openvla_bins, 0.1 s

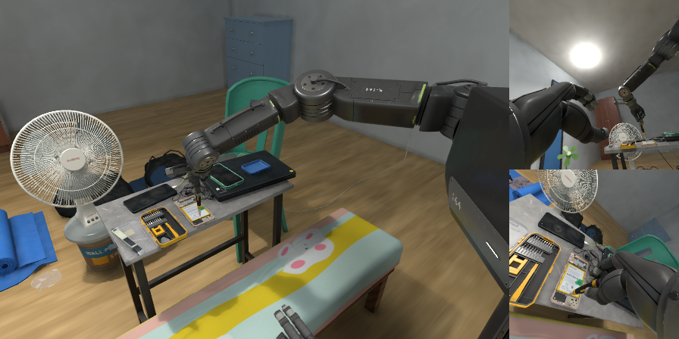R -162 62 882, 5 86 51, -36 -46 81, 5, tips 12 31 104, 20 48 104, 5 49 105, -9 36 47, -18 35 42. L 60 261 530, -44 -27 86, 43 77 46, 40, tips 13 -13 104, 20 -66 105, 5 -66 105, -9 -34 56, -18 -33 50. Camera 602, 0 -87 -50

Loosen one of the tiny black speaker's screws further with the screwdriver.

128 129 128 128 128 128 0 128 128 128 128 128 128 128 128 128 128 128 128 128 128 128 128 128 128 128 128 128 127 128 128 128 128 128 128 128 128 128 128 128 128 128 128 128
